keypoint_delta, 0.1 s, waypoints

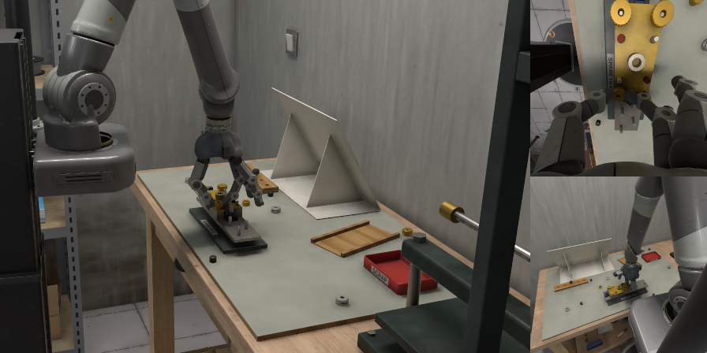R -98 605 1620, 0 100 1, 94 0 35, 17, tips 0 -21 175, 30 96 176, 0 19 177, -30 95 176. Base. Camera 707, 1 32 95, 100 -3 0

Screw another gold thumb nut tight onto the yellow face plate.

R500500500514499505488499493t500526488i500500500m500462479r500500500 B500500500
